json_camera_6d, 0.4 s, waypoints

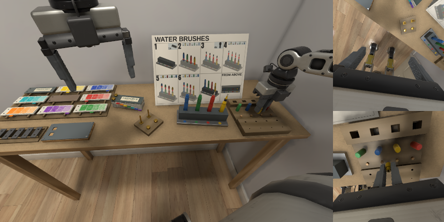R 380 -9 556, 0 71 71, 99 -12 11, 13. L -135 -71 291, 0 71 71, 91 -29 29, 110. Camera 447, 0 -71 -71
{"right": {"position": [0.380, -0.009, 0.556], "rotation": [-0.159, -0.699, 0.698, 0.987, -0.115, 0.110], "gripper": 0.013}, "left": {"position": [-0.135, -0.071, 0.291], "rotation": [-0.410, -0.644, 0.646, 0.912, -0.290, 0.290], "gripper": 0.110}}

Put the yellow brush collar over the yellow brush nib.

{"right": {"position": [0.329, -0.049, 0.514], "rotation": [-0.604, -0.564, 0.563, 0.797, -0.424, 0.430], "gripper": 0.000}, "left": {"position": [-0.134, -0.071, 0.291], "rotation": [-0.411, -0.644, 0.646, 0.912, -0.290, 0.291], "gripper": 0.110}}
